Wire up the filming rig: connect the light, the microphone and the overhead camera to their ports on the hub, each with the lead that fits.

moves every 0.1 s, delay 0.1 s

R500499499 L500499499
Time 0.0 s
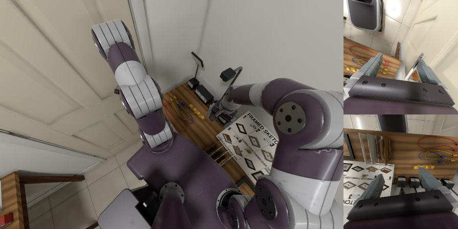C565 R557656313500600500427500568094e555547265 L440670362500600500426500568094e460556326

R502499497 L503498497
R505499494 L508497494501500500500
R509499489 L513496491501500499500
R512499484 L518495489502500498500
R516499481 L524495487502500498500
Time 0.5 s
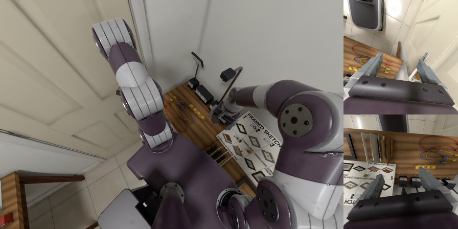C565 R560655309500600500426500568094e556546262 L445668359501600502427500568094e462553323

R519499478 L529496486502500498500
R521499476 L530498487503500497500
R521499477 L529500489503500497500
R521499477 L529503492502500497500
R521499476 L530506494502500497500
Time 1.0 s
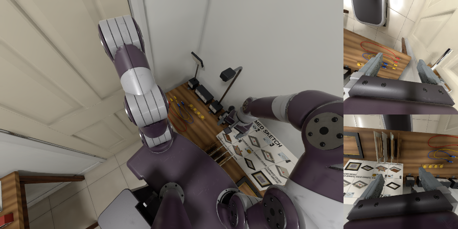C564 R571655297500600500427499568094e561543256 L461668354505600506426499568094e470550318

R521499475 L531509496503500497500
R521499475 L532511498503500496500
R521499475 L532514499503501496500
R521500475 L531516501503501497500
R522500476 L530518503503500497500
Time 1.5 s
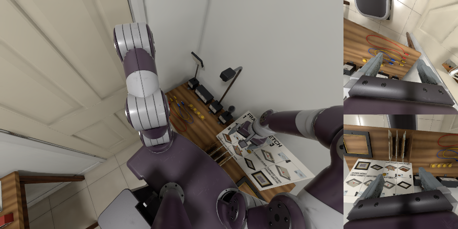C564 R582655284499600500427499568094e566540248 L478676353510599511427500568094e476555320

R522500476 L531521504504500496500
R521499476 L531524505504500496500
R521498476 L531525506504500497500
R519498478 L528524507503500497500
R516499481e503499496 L523522509503500497500e510525503
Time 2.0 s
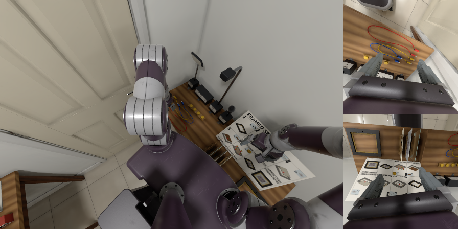C564 R594655271499600501427499568094e570539242 L494690356515598516426500568094e484570320

R513499485 L517518508503500497500
R509499489 L512515507
R505499493 L507509504
L503503501
R500500498
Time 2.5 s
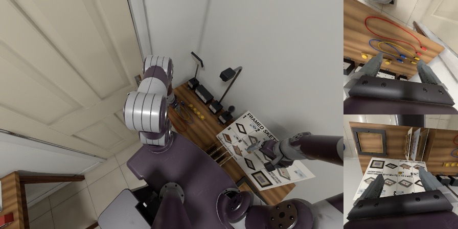C564 R598655266500600500427500568094e571539239 L500697359517597518426500568094e487577321

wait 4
R500499499
hold
hold
hold
B500504494
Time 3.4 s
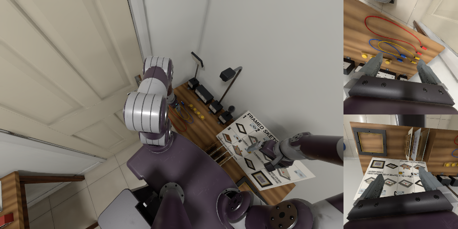C564 R598655266500600500427500568094e571539240 L500697359517597519426500568094e487577321

B500515480
L499499500 B501528463
B502538450
B502542444
B502539447
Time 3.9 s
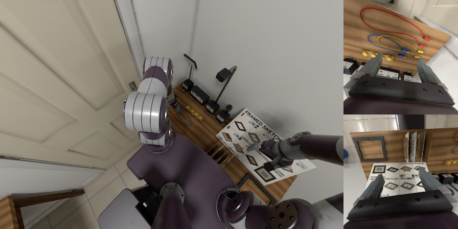C564 R598655266500600500427500568094e571539240 L500697359517597519426500568094e487577321

L501499499 B501531459
B500518476
hold
R503500495
hold
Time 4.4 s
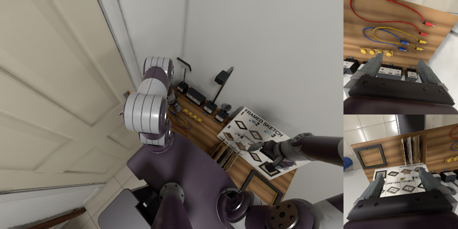C565 R599655265500600500427500568094e572539239 L501697358517597519426500568094e488577320

hold
hold
hold
hold
hold
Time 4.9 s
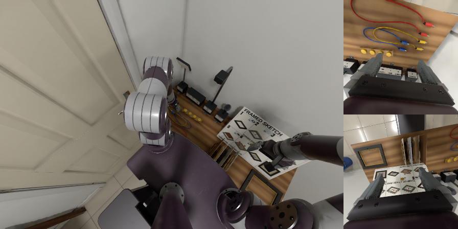C565 R598654266500600500427500568094e572539239 L500697359517597519426500568094e487577321

L500499500500498500500
L499500502500495500495
L498500504500492500500
L498500505500490500495
L497501506500488500500
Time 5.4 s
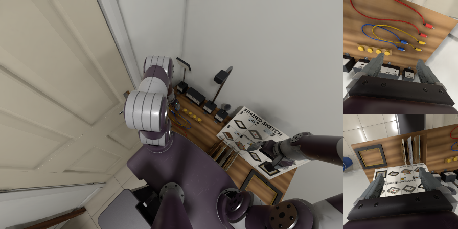C564 R598655266500600500427500568094e571539239 L500697361515597520419500559084e487577322

L497501507500486500495
L497502507500485500500
L497503507500485500496
L497504507499485500500
L497504507499484501495
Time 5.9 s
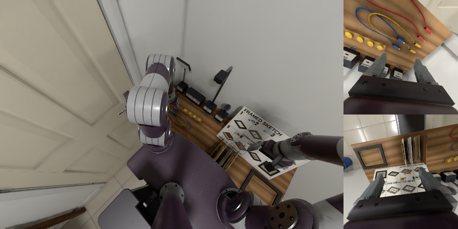C564 R598655266500600500427500568094e571539239 L498699365509597523407500537075e488578325

L497504507500484501500
L497504508500485500495
L497505507500485500500
L497506506500485500495
L497506506500485500500
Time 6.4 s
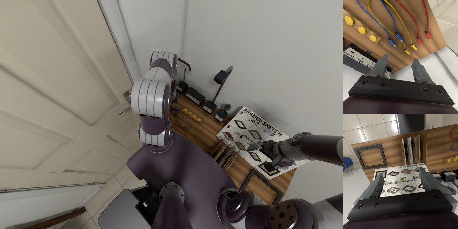C564 R598655266500600500427500568094e571539239 L496702369502597523400500507060e491581331

L496506506500485500495
L496506506500485500500
L497506507500485500495e503508508
L497507507500485500500
L496508505500485500494
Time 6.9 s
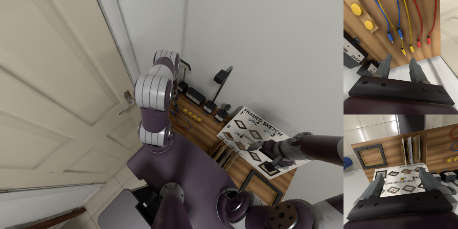C565 R598654266500600500427500568094e571539239 L494706374494597522403500474050e493585338

L497510506500485500500
L497512507500485500495
L497514506500485500500
L497515505500485500495
L497515506500485500500
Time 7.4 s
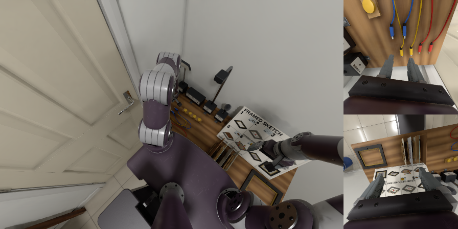C565 R598654266500600500427500568094e571539239 L493713377489598519414500449034e494590343

L497515506500485500496
L498514505500487500500
L499511503501489499500
L499508502501492499500
L498505500500495500500
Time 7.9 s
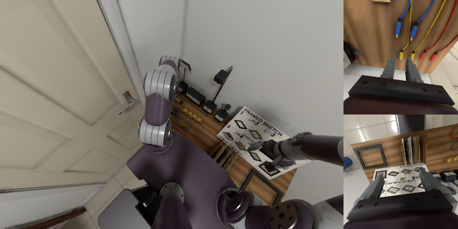C565 R598654266500600500427500568094e571539239 L492721380485598515429500429030e496599348

L499502500
L500500500500499500503
hold
L500498499500500500497
hold
